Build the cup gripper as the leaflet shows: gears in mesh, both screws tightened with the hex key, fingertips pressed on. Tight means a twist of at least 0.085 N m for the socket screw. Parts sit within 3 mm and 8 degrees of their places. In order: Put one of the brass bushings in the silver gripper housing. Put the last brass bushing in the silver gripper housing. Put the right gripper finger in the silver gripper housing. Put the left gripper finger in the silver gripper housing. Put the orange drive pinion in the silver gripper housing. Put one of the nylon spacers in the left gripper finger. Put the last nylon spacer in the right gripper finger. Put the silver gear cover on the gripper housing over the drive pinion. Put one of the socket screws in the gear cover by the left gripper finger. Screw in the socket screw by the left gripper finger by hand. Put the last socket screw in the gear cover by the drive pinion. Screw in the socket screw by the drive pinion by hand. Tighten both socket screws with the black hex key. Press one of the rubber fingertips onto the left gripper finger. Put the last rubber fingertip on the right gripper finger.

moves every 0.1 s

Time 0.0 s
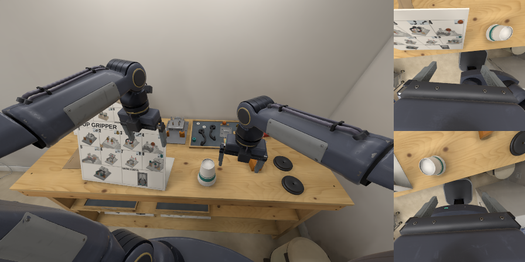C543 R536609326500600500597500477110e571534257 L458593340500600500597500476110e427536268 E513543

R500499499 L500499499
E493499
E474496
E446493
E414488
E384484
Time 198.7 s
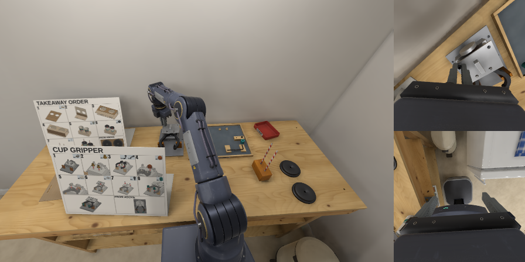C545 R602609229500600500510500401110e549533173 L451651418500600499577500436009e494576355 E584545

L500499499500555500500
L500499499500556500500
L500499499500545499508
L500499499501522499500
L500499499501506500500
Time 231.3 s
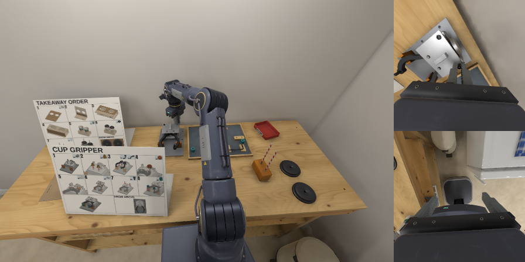C545 R602608229500600500510500401110e549533173 L471649419500600500559500581009e511569354 E584545

L499500499
L499501499
L499502498
L500501498
hold
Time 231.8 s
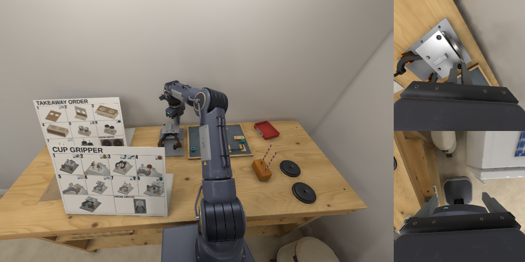C545 R602608229500600500510500401110e549533173 L471649419500600500559500581009e511569355 E584545

L500500499
L499501499
hold
hold
L500499499
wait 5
L499499499500500500506
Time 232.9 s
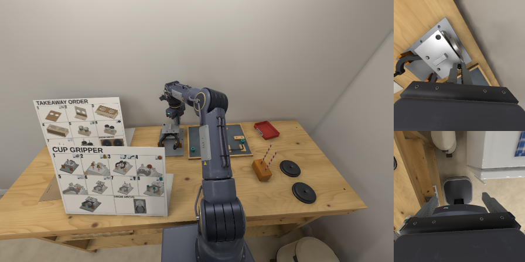C545 R602608229500600500510500401110e549533173 L471650419500600500559500581009e511570355 E584545

L499500499500503500500
L499500499500519500500
L499500499500537500500
L499500499500548500500
L499500499500549500500
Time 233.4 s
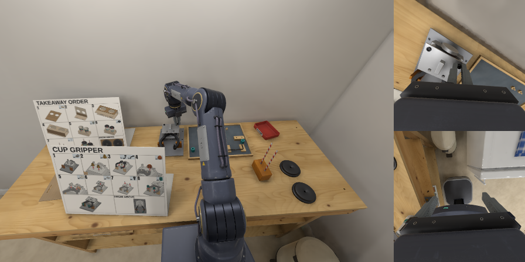C545 R602608229500600500510500401110e549533173 L471650419500600500591500541009e509569354 E584545

L499500499500549500500
L500500499500549500500
L500500499500549501500
L500500499500550501500
L499500499500550500500
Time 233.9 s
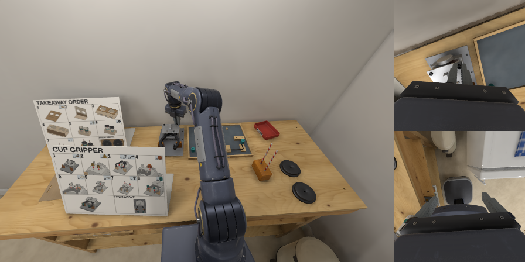C545 R602608229500600500510500401110e549533173 L471650419499600500590501457009e506567353 E584545

L499500499500550500500
L499500499500549500500
L500500499500549500500
L500499499500548500500
L500499499500546500515
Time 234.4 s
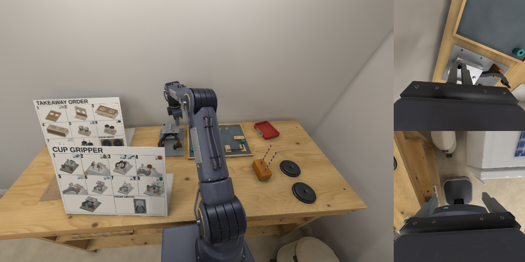C545 R602608229500600500510500401110e549533173 L471650419500600500525500403009e503566351 E584545

L500499499500530500508
hold
hold
hold
L500499499500500500500
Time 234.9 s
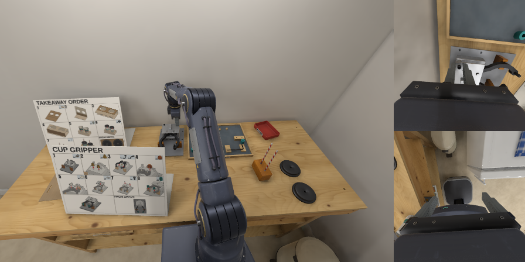C545 R602608229500600500510500401110e549533173 L471650419500600500507500400017e501566351 E584545

L499499499500497500500
L500499499500479500500
L500500499500458500500
L500500499500448500500
L499500499500445500500
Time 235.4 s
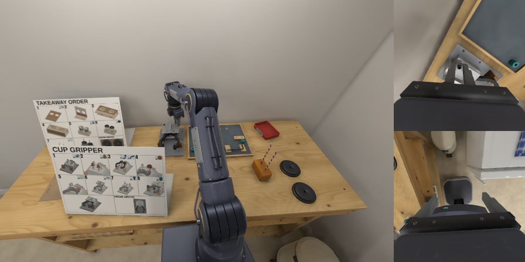C545 R602608229500600500510500401110e549533173 L471650419499600500553500415017e503567352 E584545

L500499499501446500500
L500499499500446500500
L500499499500446499500
L500500499500445499500
L500500499501445500500
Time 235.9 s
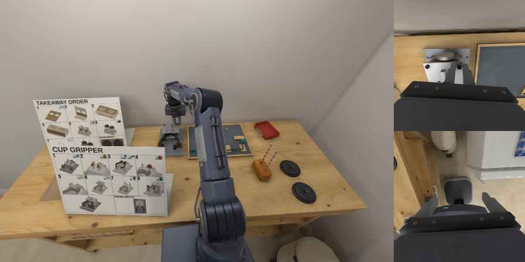C545 R602608229500600500510500401110e549533173 L471650419500600500600500504017e507568353 E584545

L499500499500445500500
L499499499500445500500
L499499499500445500500
L500499499501445500500
L499499499501449500500
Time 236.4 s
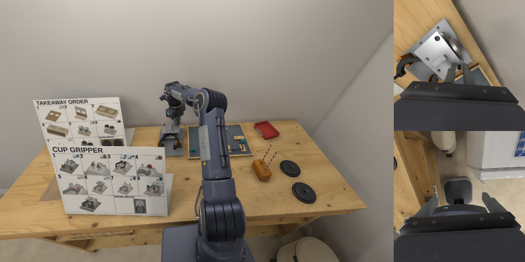C545 R602608229500600500510500401110e549533173 L471651419500600500554500584017e511570355 E584545

L500499499500467499500
hold
L499500499500498500500
hold
hold
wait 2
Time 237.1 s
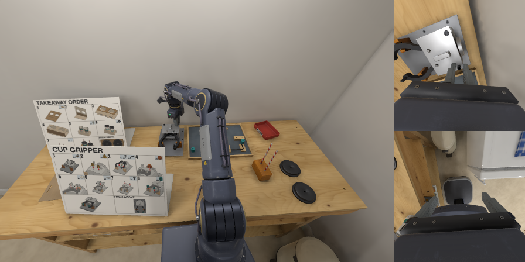C545 R602608229500600500510500401110e549533173 L471651419500600500536500593017e512571355 E584545

hold
L500499498
hold
L500499499
hold
hold
L500499499500500500497
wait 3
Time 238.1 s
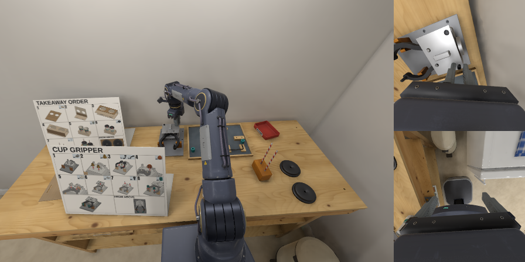C545 R602608229500600500510500401110e549533173 L471651419500600500536500593015e512570355 E584545

L499499499500500500497
hold
L500499499500500500497
hold
L500499499501500500497
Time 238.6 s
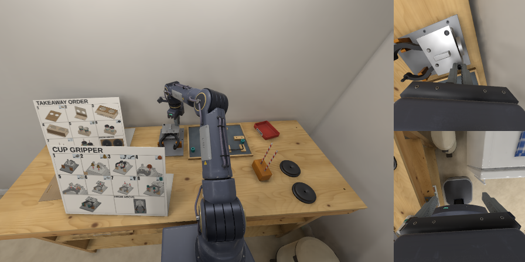C545 R602608229500600500510500401110e549533173 L471651419500600500536500593009e512570355 E584545

hold
L500499499500511500500
L501499499500532500500
L501499499500548500500
L501499498500553499500
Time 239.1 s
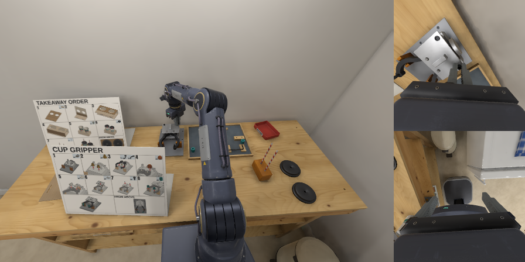C545 R602608229500600500510500401110e549533173 L471651419499600501568500573009e511569354 E584545

L501499498499555500500
L501499498499556500500
L501499498500555500500
L501499498500555499500
L501499498499555500500
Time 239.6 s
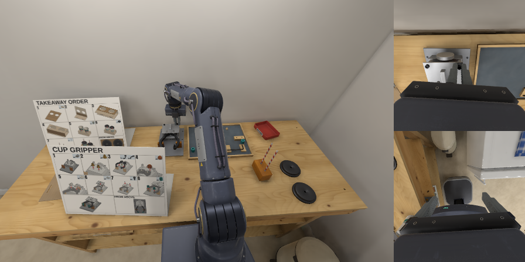C545 R602608229500600500510500401110e549533173 L471651419500600501600500496009e507568353 E584545

L501499498499555500500
L501499498500554500500
L501499498500555499500
L501499498499554500500
L500498499499554500500
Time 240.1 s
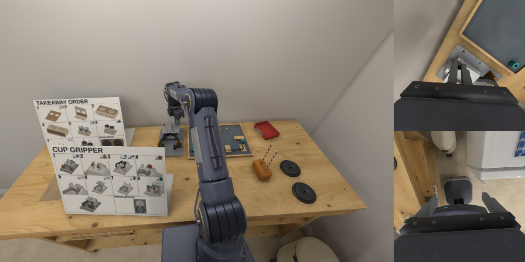C545 R602608229500600500510500401110e549533173 L471651419500600500545500411009e503567351 E584545

L500498499500544500508
L500498499500523500500
hold
L500498499500501500500
hold
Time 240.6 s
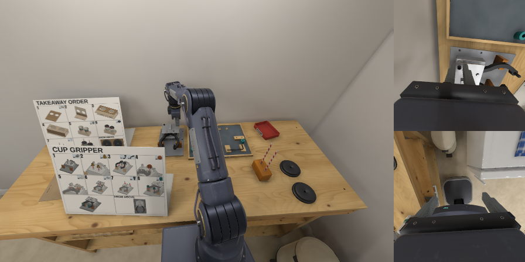C545 R602608229500600500510500401110e549533173 L472650419499600500507500400017e501566351 E584545

hold
L500500499500488499500
L500499499500468499500
L500499499500452500500
L500499499500446500500
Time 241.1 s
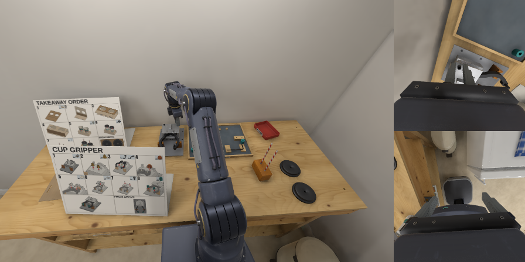C545 R602608229500600500510500401110e549533173 L472650419500600500543500410017e502567351 E584545

L500499499500445500500
L500499499500444500500
L500499499500445500500e511503504
L500500499501445500500
L499499499500446500500
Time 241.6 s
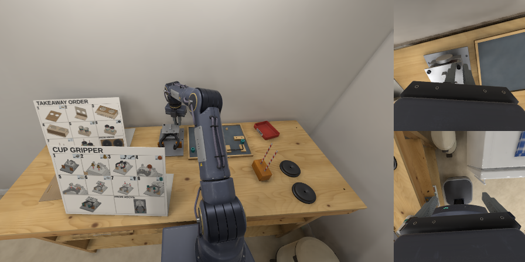C545 R602609229500600500510500401110e549533173 L472651419500600500599500484017e507568353 E584545

L499499498500445500500
L499499498500447500500
L500499499501445500500
L500499499501446500500
L500499499500445500500
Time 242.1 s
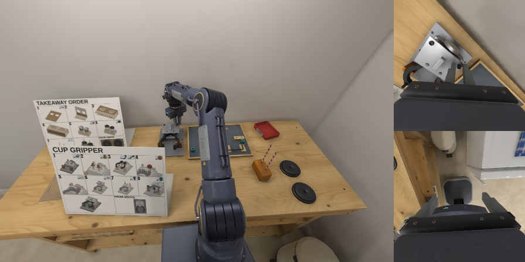C545 R602609229500600500510500401110e549533173 L471651419500600501569500572017e511569354 E584545

L500499499500456499500
L499499499500477499500
L499499498500494500500
hold
hold
